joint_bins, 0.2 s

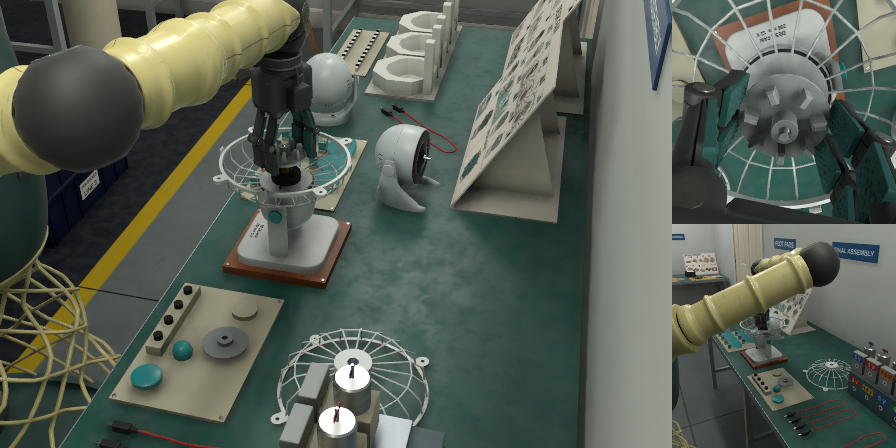R joints 115 23 77 112 111 79 -57, 604 72 187, 0 0 -100, 64 77 0, 65. Torso joints 531. Base. Camera 858 -1042 844, -13 81 -57, 99 15 -1

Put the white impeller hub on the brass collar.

128 128 128 128 127 128 128 125 128 128 128 128
